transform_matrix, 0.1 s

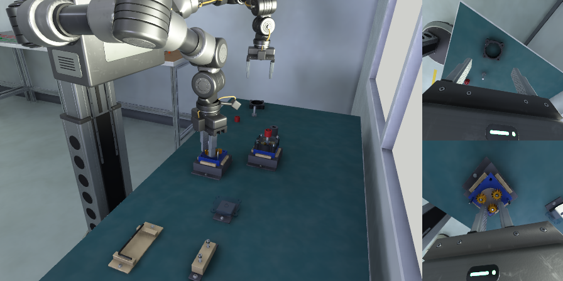R 467 -64 69, 0 0 -100, 92 -38 0, 26. L 391 503 148, 0 0 -100, 91 42 0, 88. Base. Camera 864 -739 515, -44 77 -47, 86 50 1
right matrix: 0.385 0.923 -0.003 0.467 0.923 -0.385 0.003 -0.064 0.001 -0.004 -1.000 0.069; gripper: 0.026
left matrix: -0.416 0.909 -0.001 0.391 0.909 0.416 -0.005 0.503 -0.004 -0.003 -1.000 0.148; gripper: 0.088
base: 0.000 0.000 0.000

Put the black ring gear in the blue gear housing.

right matrix: 0.385 0.923 -0.003 0.467 0.923 -0.385 0.002 -0.064 0.001 -0.003 -1.000 0.081
left matrix: -0.416 0.909 0.000 0.392 0.909 0.416 -0.004 0.503 -0.003 -0.002 -1.000 0.154
